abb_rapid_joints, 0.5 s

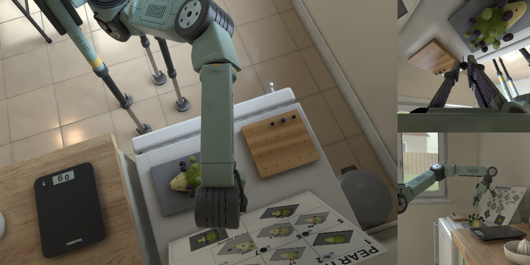R joints -22 122 110 66 59 114 16, 757 -25 1000, -31 34 -89, -78 -62 3, 16. Torso joints 617. Base. Camera 861 -132 1699, -30 14 -94, 59 81 -6
MoveAbsJ [-22.1,121.7,109.6,65.9,58.9,114.2,15.7], vmax, fine, tool0;
g_MoveTo 15.6;
Set_torso [616.6];
Set_base [0.0,0.0,0.0];

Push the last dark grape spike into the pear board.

MoveAbsJ [-16.4,123.0,109.3,70.9,51.6,113.4,-7.9], vmax, fine, tool0;
g_MoveTo 11.0;
